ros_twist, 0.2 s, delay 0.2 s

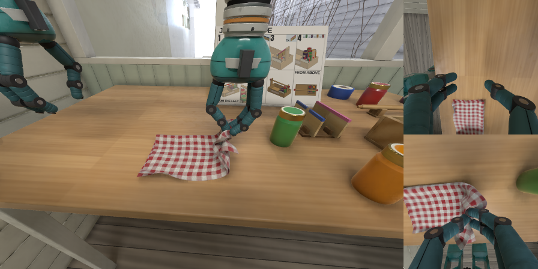R 434 -31 78, 0 0 -100, 4 -100 0, 0, tips 0 -9 145, 12 4 146, -12 5 146. L 421 296 131, 0 0 -100, 100 0 0, 49, tips 0 34 145, 12 -33 147, -12 -33 147. Base. Head 5 35. Camera 196 8 220, 82 7 -57, 9 -100 0

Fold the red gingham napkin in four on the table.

right_twist: {linear: {x: -0.001, y: 0.009, z: 0.008}, angular: {x: 0.00, y: 0.00, z: 0.00}}
right_gripper: {position: 0.000}
right_thumb: {thumb_x: 0.000, thumb_y: 0.000, thumb_z: 0.000}
right_index: {index_x: 0.000, index_y: 0.000, index_z: 0.000}
right_middle: {middle_x: 0.000, middle_y: 0.000, middle_z: 0.000}
left_twist: {linear: {x: 0.000, y: 0.000, z: 0.000}, angular: {x: 0.00, y: 0.00, z: 0.00}}
left_gripper: {position: 0.049}
left_thumb: {thumb_x: 0.000, thumb_y: 0.000, thumb_z: 0.000}
left_index: {index_x: 0.000, index_y: 0.000, index_z: 0.000}
left_middle: {middle_x: 0.000, middle_y: 0.000, middle_z: 0.000}
cmd_vel: {linear: {x: 0.000, y: 0.000}, angular: {z: 0.00}}
head: {pan: 0.00, tilt: 0.00}
